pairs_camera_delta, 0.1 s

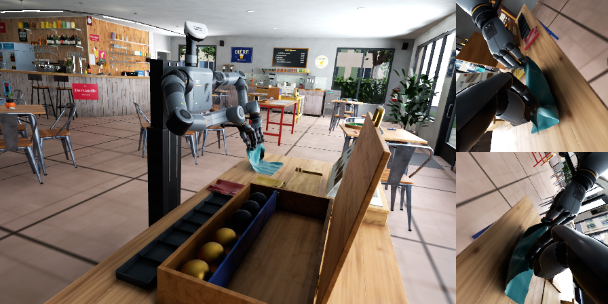R 116 -25 1560, 26 96 10, 41 -20 89, 0, tips 13 47 119, 24 54 124, 6 58 125, -13 51 121. L 179 -63 1707, 29 93 21, 16 -27 95, 0, tips 16 -51 118, 24 -54 124, 6 -54 123, -13 -51 121. Base. Camera 495, 6 -96 -26

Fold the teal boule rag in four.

R: position x=-6 y=+5 z=+3 rotation rx=+0.0 ry=+0.1 rz=+0.3 thumb thumb_x=+8 thumb_y=+23 thumb_z=-13 index index_x=-1 index_y=-18 index_z=-9 middle middle_x=+0 middle_y=-12 middle_z=-6 ring ring_x=+0 ring_y=+0 ring_z=+0 | L: position x=-7 y=+4 z=+4 rotation rx=+0.1 ry=+0.4 rz=+0.6 thumb thumb_x=+5 thumb_y=-19 thumb_z=-11 index index_x=-1 index_y=+17 index_z=-9 middle middle_x=+0 middle_y=+7 middle_z=-4 ring ring_x=+0 ring_y=-1 ring_z=+0 | base forward=+0 left=+0 turn_left=+0.0
